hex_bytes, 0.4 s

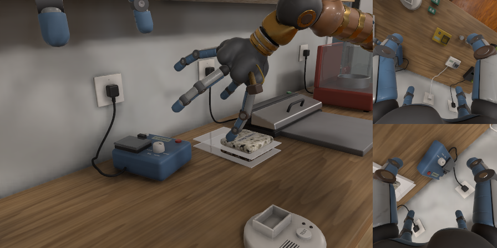R 39 172 692, -63 70 35, -54 -71 45, 195, tips 0 -110 179, 110 0 179, 0 109 179, -109 0 179. L -156 -7 356, 1 100 3, 41 2 -91, 195, tips 0 110 179, 110 0 179, 0 -110 179, -110 0 179. Camera 361, -1 32 95, 100 4 0

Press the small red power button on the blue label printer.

done
